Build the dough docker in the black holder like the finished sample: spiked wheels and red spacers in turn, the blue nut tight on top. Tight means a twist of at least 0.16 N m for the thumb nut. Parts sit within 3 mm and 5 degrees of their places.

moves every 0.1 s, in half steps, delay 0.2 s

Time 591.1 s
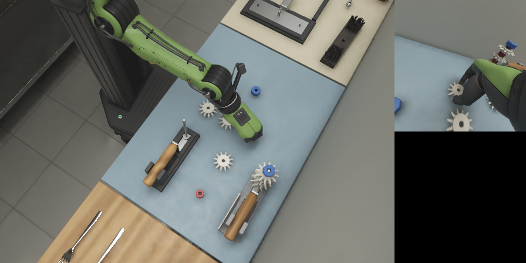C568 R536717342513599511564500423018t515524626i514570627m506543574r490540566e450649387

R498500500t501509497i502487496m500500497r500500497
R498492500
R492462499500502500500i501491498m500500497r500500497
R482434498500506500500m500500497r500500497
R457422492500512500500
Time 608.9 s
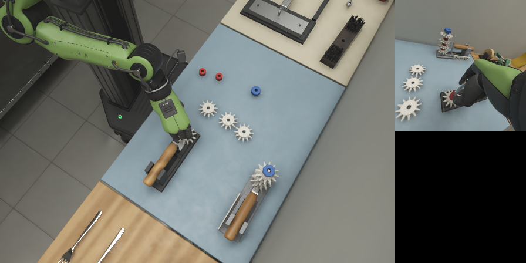C568 R490693336513599505536500407021t515522624i515572626m506544574r490540566e402642377

R473426491500532502500
R452454483500538502500
R437482476502544502500
R431498475502550504500
R431500477500552504500
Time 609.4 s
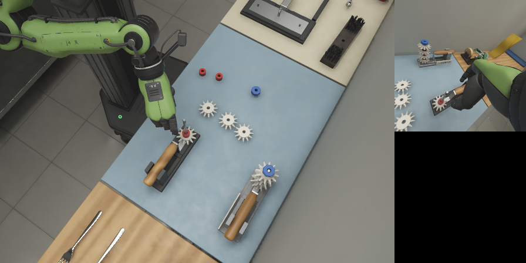C568 R480677332513599501504501400037t514511624i515583626m506544574r490540566e398635368

R444500484498546502500
R459500488498536502500
R477498494498520502500
R494498497500506502500
hold
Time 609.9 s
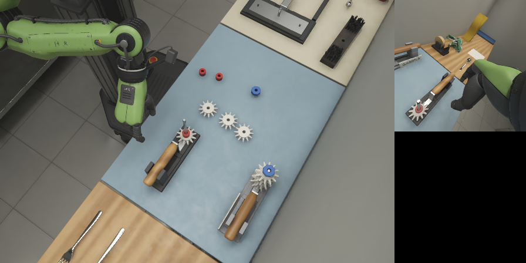C568 R467677328512599497468500405038t514511624i515583626m506544574r490540566e395631365

hold
hold
B500500506
B500500516
B500500529
